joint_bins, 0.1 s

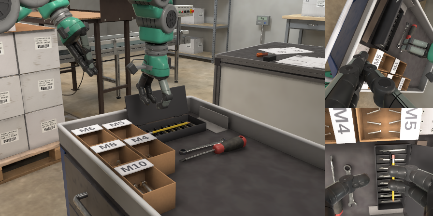R joints -8 19 -8 8 12 29 -69, 730 50 923, 0 6 -100, -2 100 6, 25, tips 0 -22 130, 12 20 131, -12 20 131. L joints 8 6 14 24 11 17 91, 638 235 1021, 37 -47 -80, 34 -73 59, 0, tips 0 -23 143, 12 -26 158, -12 -24 158. Camera 249 -690 1224, 53 78 -33, 83 -56 0

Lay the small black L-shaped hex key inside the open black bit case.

129 126 128 129 127 130 127 113 128 125 132 128 132 133 128 132 133 128 128 128 128 128 128 128 0 128 128 128 128 128 128 128 128 128
